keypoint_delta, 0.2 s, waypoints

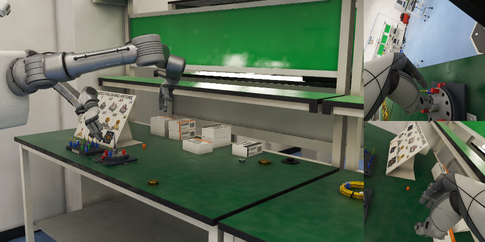R -83 273 1877, -9 100 0, -22 -2 97, 40, tips 14 23 134, 26 79 135, 7 79 135, -11 43 71. L -377 408 1846, 47 88 -10, 7 7 99, 11, tips 15 -32 134, 16 -70 135, 7 -47 80, -11 -44 71. Base. Camera 515, 0 18 98, 100 0 0

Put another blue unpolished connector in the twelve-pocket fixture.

R500500500502500495500500504t500499500i500500500m500500500r500500500 L472501514498500524509499515t499500500i500500500m500500500r500500500 B500500500
